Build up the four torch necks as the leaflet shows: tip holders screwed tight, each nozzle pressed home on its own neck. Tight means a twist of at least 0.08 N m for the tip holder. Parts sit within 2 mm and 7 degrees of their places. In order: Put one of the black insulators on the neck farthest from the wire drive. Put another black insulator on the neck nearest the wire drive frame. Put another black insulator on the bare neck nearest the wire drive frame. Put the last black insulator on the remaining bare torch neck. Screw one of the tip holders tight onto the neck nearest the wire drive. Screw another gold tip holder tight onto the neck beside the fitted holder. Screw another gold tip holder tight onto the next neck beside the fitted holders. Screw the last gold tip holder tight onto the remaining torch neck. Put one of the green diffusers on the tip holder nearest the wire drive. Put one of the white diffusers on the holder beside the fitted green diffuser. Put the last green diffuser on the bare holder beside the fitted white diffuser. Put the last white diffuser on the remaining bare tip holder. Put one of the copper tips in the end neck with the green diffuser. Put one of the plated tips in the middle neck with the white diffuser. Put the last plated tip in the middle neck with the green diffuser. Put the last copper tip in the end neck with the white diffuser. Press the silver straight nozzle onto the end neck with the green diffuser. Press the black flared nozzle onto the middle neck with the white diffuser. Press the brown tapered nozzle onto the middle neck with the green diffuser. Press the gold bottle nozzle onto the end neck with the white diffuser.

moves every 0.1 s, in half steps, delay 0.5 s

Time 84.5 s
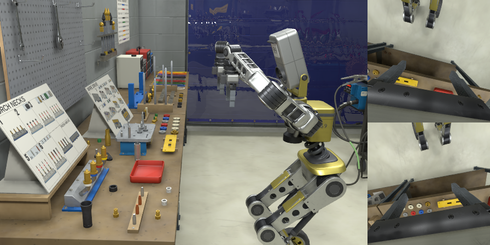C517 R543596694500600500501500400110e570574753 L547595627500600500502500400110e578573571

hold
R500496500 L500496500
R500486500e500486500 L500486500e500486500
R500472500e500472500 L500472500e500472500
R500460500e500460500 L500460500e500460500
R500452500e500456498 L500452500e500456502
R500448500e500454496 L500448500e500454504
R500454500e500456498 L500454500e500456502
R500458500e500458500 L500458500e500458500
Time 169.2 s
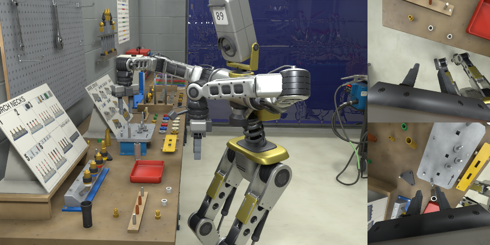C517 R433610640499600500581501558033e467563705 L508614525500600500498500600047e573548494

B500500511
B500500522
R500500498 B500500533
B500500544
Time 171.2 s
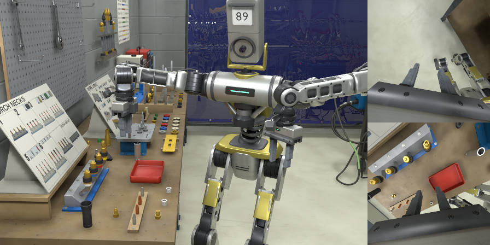C517 R447609557499600500527500596033e434564625 L578614510499600500437499578047e650548527

R498500502
L498500500
hold
hold
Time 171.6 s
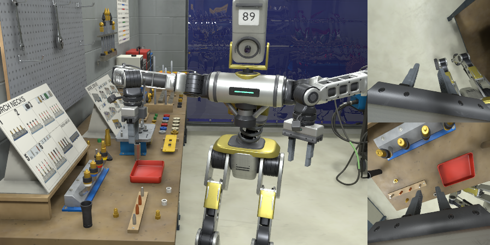C517 R455609544499600500515500599033e434564611 L590614513499600500428499570047e658548537

R493504520
R485510543
R475516571
R470518590
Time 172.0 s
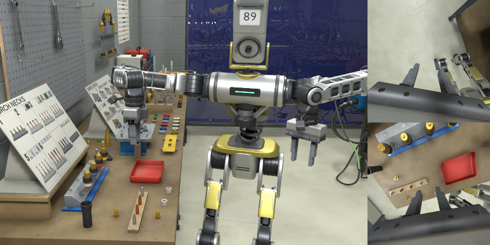C517 R455609543499600500514501599033e434564611 L591614513499600500428500569047e658548537

R466520594500494500500
R468518590500486500500
R471518582502474500500
R473516576502466500500
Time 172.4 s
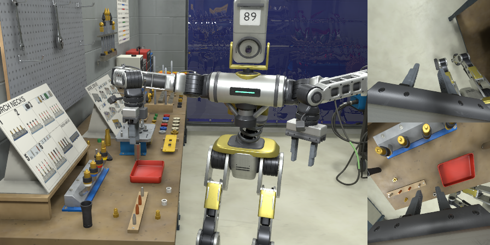C517 R453611549499600499514501599033e433567620 L591614513499600500428500569047e658548537

R473516574502462500500
R471516574500460500500
R467518574500460500500e536536568
R467518574500462500500e540532567
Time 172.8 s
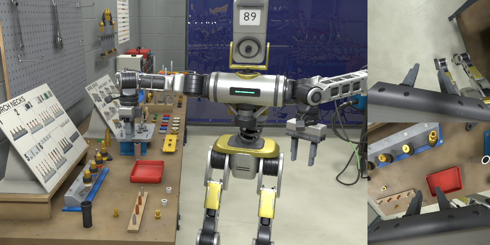C517 R447614566499600499509501600033e434572636 L591614513499600500428500569047e658548537

R465518572500462500500e542516565
R463518572502460502500e542496561
R461518570502460502500e541486555
R459518570500460500500e539492545
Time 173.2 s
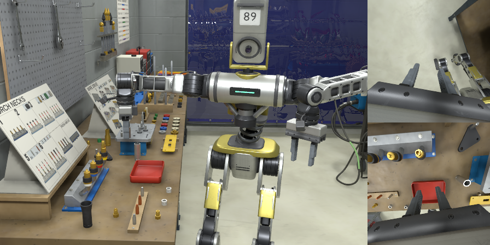C517 R441618582500600499482501598033e439578653 L591614513499600500428500569047e658548537

R458518567500460500500e538506538
R456518565500462500500
R456520565500462500500
R454520565500460502500
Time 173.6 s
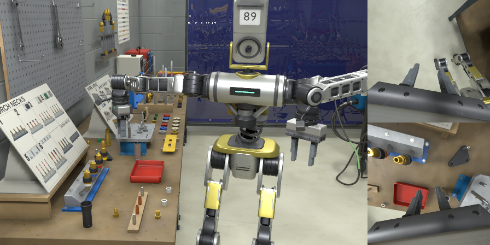C517 R432622600499600499452500588033e450581670 L591614513499600500428500569047e658548537

R452520563500460502500
R450520561502460500500e513504511
R448520559502460500500e510508507
R448520559500460502500
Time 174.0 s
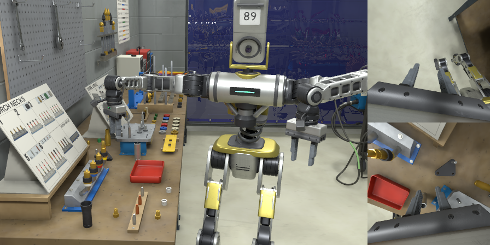C517 R423626614500600499429501571033e458582677 L591614513499600500428500569047e658548537

R448520559500460502500
R446522559500462500500
R444520557500462500500e489502491
R444520555500460502500
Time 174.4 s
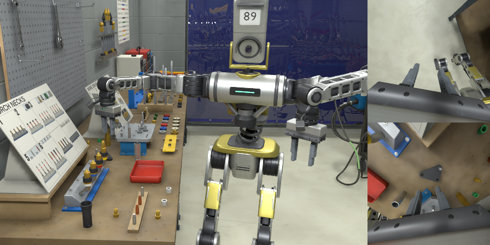C517 R412631627500600499412501547033e461582680 L591614513499600500428500569047e658548537

R446520555502460502500
R446520557502460502500
R444524557500460500500
R447526553500462500500e474506472
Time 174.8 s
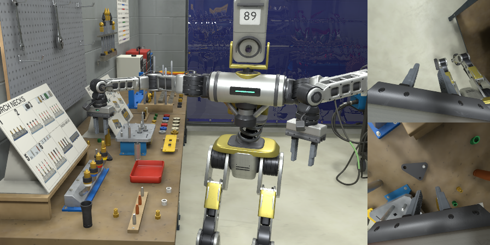C517 R402634638500600499403501524033e461581680 L591614513499600500428500569047e658548537

R462534536502466502500e477512477
R479540519502474502500e485514483
R492530507500484502500
R496514502
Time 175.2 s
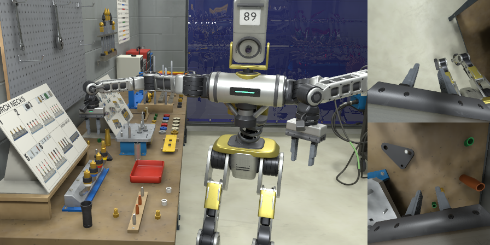C517 R389639651500600499400500491033e456581675 L591614513499600500428500569047e658548537

R500504500
hold
hold
R500500500
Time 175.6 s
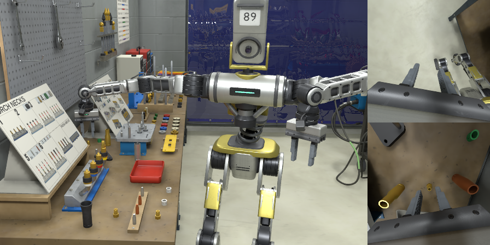C517 R382647658501600499405500470033e452583671 L591614513499600500428500569047e658548537

R500502500
R500512502500502500500
R502524502500506500500
R502532500500506500500
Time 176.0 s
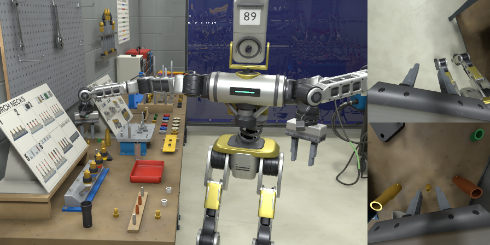C517 R382648658500600499405500469033e452584672 L591614513499600500428500569047e658548537

R502534500500506500500
R500526500
R500516500
R500508500
hold
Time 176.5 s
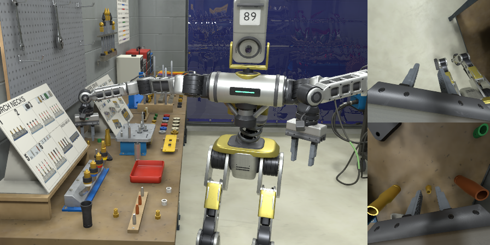C517 R382652658500600499404500471033e452585671 L591614513499600500428500569047e658548537

hold
R500500500500500500466
hold
hold
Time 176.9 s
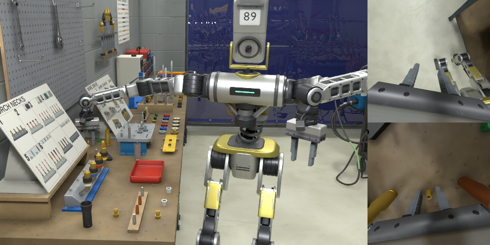C517 R382656658500600499404500473033e452586671 L591614513499600500428500569047e658548537

hold
R500496500
R500482500
R504464496500498500500
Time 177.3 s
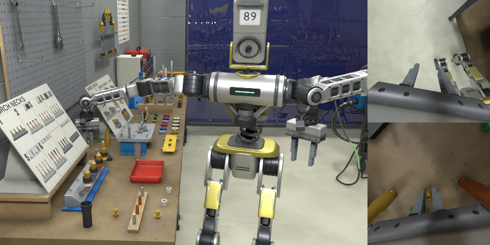C517 R382656658500600499404500473015e452586671 L591614513499600500428500569047e658548537

R515452479500496500500e513488517
R526448464500494498500e517490519
R524460465
R518476475500498500500
R509490487500498500500
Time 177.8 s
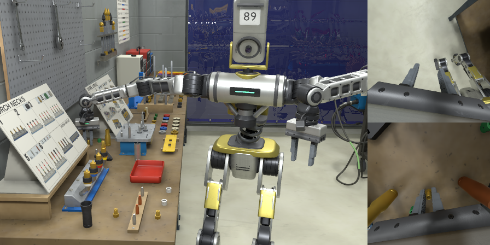C517 R382654658500600499404500473015e452584672 L591614513499600500428500569047e658548537

hold
hold
hold
R500482496
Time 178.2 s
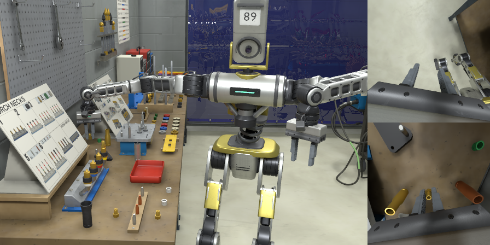C517 R386645652500600499405500470015e455583675 L591614513499600500428500569047e658548537

R505464486500498500500
R515454459500496500500
R523456429500494500500
R528462410500492500500e489496489
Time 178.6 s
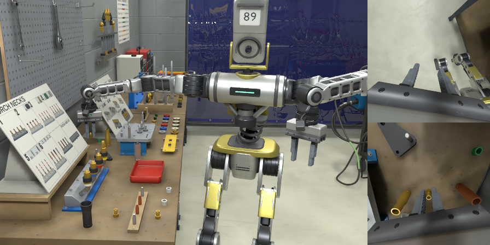C517 R387644651500600500405500469015e455582675 L591614513499600500428500569047e658548537

R532470404500490498500e483500483
R532472402500490498500e477498477
R530472400500490500500e472494470
R531470398498492500500e470492466
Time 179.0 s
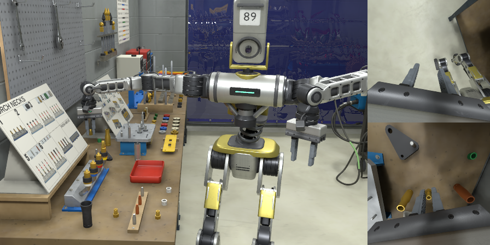C517 R389636645500600499406500467015e455580675 L591614513499600500428500569047e658548537

R530470400498492500500e468496460
R530468400498490500500
R530470400500490500500
R534470402500492498500
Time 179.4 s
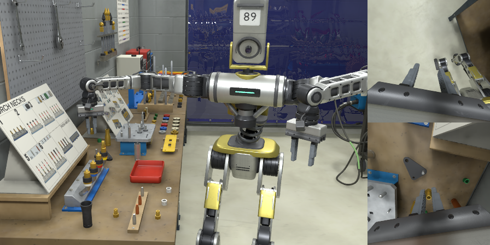C517 R396630625500600500408500461015e450579670 L591614513499600500428500569047e658548537

R534470402500492500500
R532470402500490500500
R530470402500490500500
R530472402500492500500
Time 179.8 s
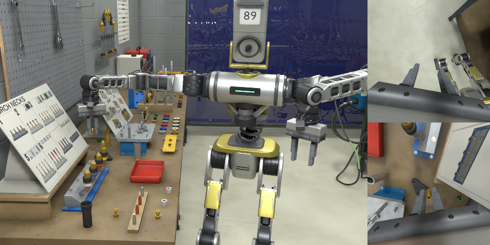C517 R403623603500600499411499455015e443577661 L591614513499600500428500569047e658548537

R532476402498492500500
R530496408498490500500
R525520421500490500500
R515538451500494500500
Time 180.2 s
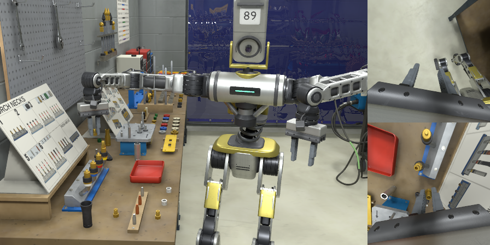C517 R410617582500600500414500449015e437574646 L591614513499600500428500569047e658548537

R505542478498496500500
R500530496
R500514502
R500504500
